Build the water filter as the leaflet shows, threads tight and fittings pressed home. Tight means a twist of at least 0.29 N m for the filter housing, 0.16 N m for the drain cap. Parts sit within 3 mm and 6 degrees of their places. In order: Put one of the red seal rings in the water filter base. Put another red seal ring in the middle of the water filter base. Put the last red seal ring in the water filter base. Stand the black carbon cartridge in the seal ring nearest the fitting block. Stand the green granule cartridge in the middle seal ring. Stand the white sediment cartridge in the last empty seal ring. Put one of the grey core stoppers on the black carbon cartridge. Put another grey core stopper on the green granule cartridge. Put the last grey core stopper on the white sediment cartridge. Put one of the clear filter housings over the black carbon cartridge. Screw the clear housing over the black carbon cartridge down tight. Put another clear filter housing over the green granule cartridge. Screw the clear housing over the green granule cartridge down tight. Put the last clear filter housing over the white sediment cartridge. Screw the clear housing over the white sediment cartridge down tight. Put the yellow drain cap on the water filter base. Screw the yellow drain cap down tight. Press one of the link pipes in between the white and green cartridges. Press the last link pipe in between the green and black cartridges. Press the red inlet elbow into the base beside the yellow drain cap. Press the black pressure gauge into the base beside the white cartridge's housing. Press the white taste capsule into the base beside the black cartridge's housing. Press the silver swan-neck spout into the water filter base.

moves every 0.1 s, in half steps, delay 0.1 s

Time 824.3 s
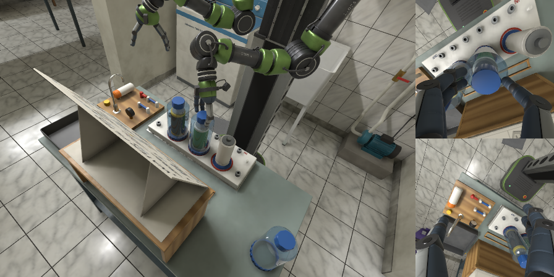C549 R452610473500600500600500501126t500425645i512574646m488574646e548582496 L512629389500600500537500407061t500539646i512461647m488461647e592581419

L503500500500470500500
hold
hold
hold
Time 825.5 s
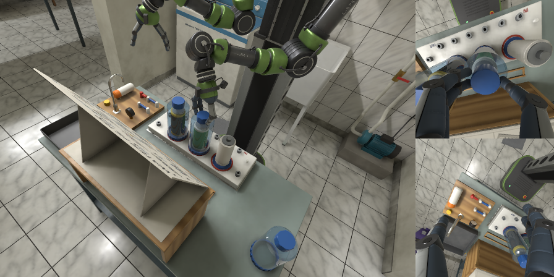C549 R452610473500600500600500501126t500425645i512574646m488574646e548582496 L512629389500600500552500415045t500533646i512470647m488471647e589580418

Li500506500m500506500
Lt500495499i500503499m500504499
Lt500487497i500508498m500508497
Lt500479494i500513496m500513495
L503498500500504500500t500478493i500514495m500515495
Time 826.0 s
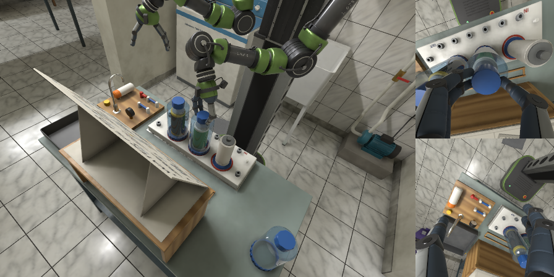C549 R452610473500600500600500501126t500425645i512574646m488574646e548582496 L512629389500600500552500415042t500533646i512473647m488475647e588580418

L504498501500512500500t500479494i500515495
L503498503500522500500m500516495
L503498503500532500500
L503498503500544500500
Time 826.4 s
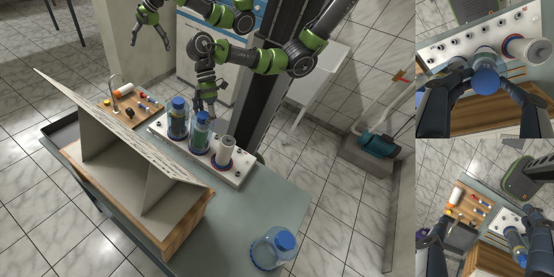C549 R452610473500600500600500501126t500425645i512574646m488574646e548582496 L512629389500600500548500412040t500531645i512473646m488475647e589580419

L501498501500560500500
L501498501500568500500
L501498501499564501500
L501496501499548501500
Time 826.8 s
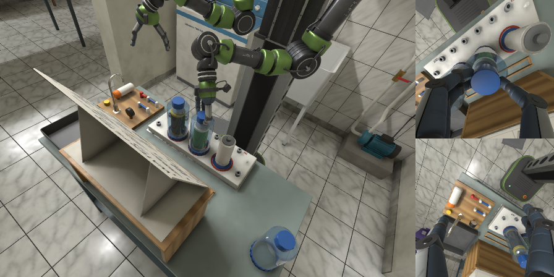C549 R452610473500600500600500501126t500425645i512574646m488574646e548582496 L513629389500600500522500402040t500531645i512474646m488475646e594581419

hold
hold
hold
hold
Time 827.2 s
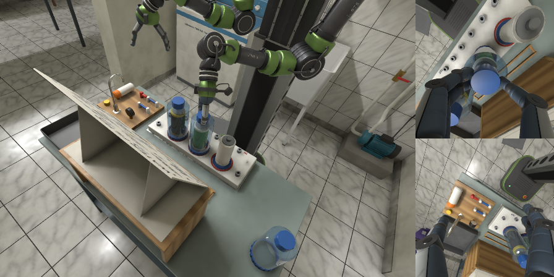C549 R452610473500600500600500501126t500425645i512574646m488574646e548582496 L513629389500600500502500400040t500531645i512473646m488475647e597582420

hold
L501498501500512500500
L501498501500524500500
L503498500500540500500
L503498500500554500500
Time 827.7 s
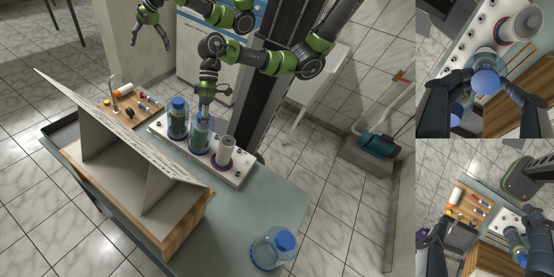C549 R452610473500600500600500501126t500425645i512574646m488574646e548582496 L513629389500600500497500400040t500531645i512473646m488475646e598582420

L501498501499562501500
L501498501499564501500
L501496501499558501500
L501496501500546500500
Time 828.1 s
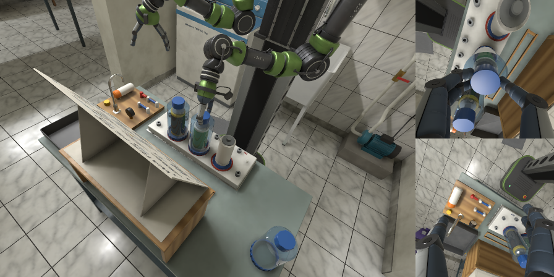C549 R452610473500600500600500501126t500425645i512574646m488574646e548582496 L513629389500600500467500406040t500531645i512473646m488475646e603583421

L500496500500530500500
hold
hold
hold
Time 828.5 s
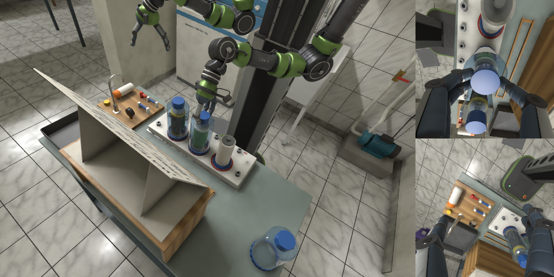C549 R452610473500600500600500501126t500425645i512574646m488574646e548582496 L513629389500600500448501414040t500531645i512473646m488475647e606583421

hold
hold
L501496501500510503500
L501496501500522503500
L501496501499538501500
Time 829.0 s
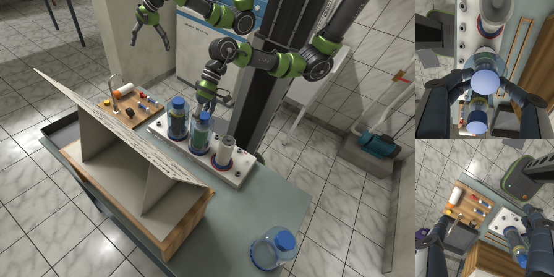C549 R452610473500600500600500501126t500425645i512574646m488574646e548582496 L513629389500600500447500415040t500531645i512473646m488475647e606583421

L501496501500552500500
L501496501500560500500
L501496501500562500500
L501496501499556501500
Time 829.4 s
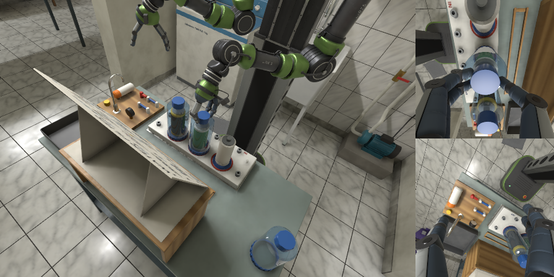C549 R452610473500600500600500501126t500425645i512574646m488574646e548582496 L513629389500600501428501430040t500530645i512473646m488475647e609584421

L501496501499546501500
L501496501499532501500t500481495i500517495
hold
hold
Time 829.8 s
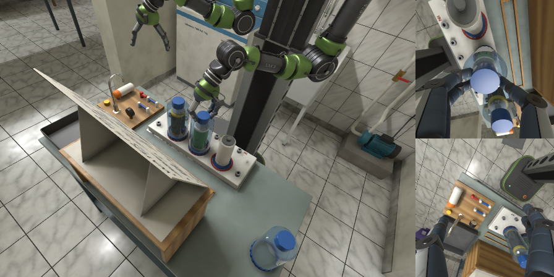C549 R452610473500600500600500501126t500425645i512574646m488574646e548582496 L513629389500600500413500450039t500530645i512472646m488475647e610584421

hold
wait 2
Lt500491498i500509498m500508498
Lt500501500i500501500m500501500
Lt500502500i500499500m500499500
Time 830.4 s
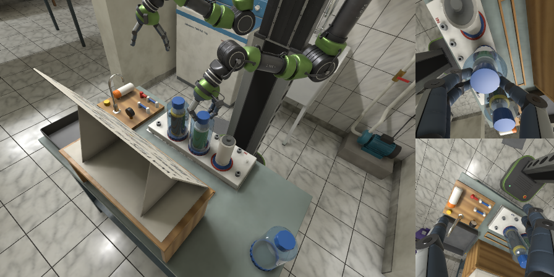C549 R452610473500600500600500501126t500425645i512574646m488574646e548582496 L512629389500600500412500453040t500531645i512472647m488475647e611584421

Lt500503500i500498500m500497500
Lt500503500i500497500m500496500
Lt500507500i500492499m500489499
L503500500t500506500m500487499
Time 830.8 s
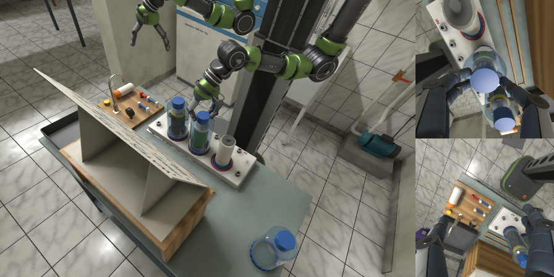C549 R452610473500600500600500501126t500425645i512574646m488574646e548582496 L512629389500600500411500454047t500534645i512468647m488471647e611584421

Li500494500m500491500
Lm500497500
hold
L503498500500494500500
L503498500500482500500
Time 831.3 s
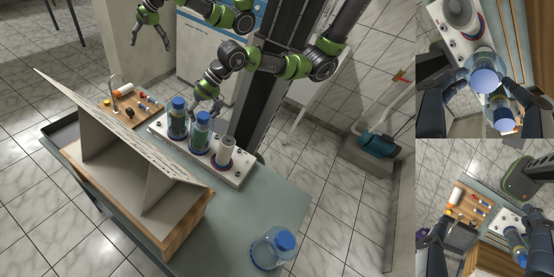C549 R452610473500600500600500501126t500425645i512574646m488574646e548582496 L512629389500600500411500454061t500539645i512461647m488461647e610584421

L501498501500466500500
L503500503501448501500
L501500501500440500500
L501500501500444500500
